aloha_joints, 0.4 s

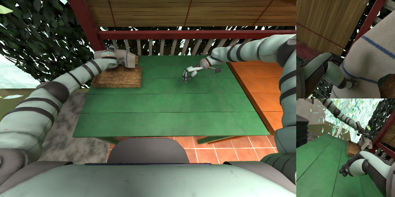R joints 96 52 -133 65 -147 -76 -71, 500 -229 143, -36 22 -91, 27 95 13, 0, tips 12 52 98, 17 33 102, 4 34 100. L joints 60 37 -55 67 13 -59 81, 725 244 167, 51 29 -81, -85 1 -53, 54, tips 14 -8 105, 18 -76 106, 3 -74 105. Torso joints 295. Base. Head 0 55. Camera 105 0 607, 51 0 -86, 0 -100 0
[1.051, 0.651, -0.956, 1.168, 0.222, -1.034, 1.420, 0.67, 0.014, -0.008, 0.105, 0.018, -0.076, 0.106, 0.003, -0.074, 0.105, 1.670, 0.907, -2.326, 1.130, -2.567, -1.324, -1.237, 0.00, 0.012, 0.052, 0.098, 0.017, 0.033, 0.102, 0.004, 0.034, 0.100, 0.295, 0.000, 0.000, 0.000, 0.000, 0.959]

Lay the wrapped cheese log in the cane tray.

[1.048, 0.608, -0.969, 1.098, 0.162, -1.015, 1.439, 0.49, 0.015, -0.044, 0.096, 0.018, -0.058, 0.105, 0.003, -0.059, 0.103, 1.670, 0.908, -2.326, 1.131, -2.567, -1.324, -1.238, 0.00, 0.017, 0.067, 0.087, 0.015, 0.020, 0.093, 0.004, 0.031, 0.099, 0.295, 0.000, 0.000, 0.000, -0.001, 0.959]
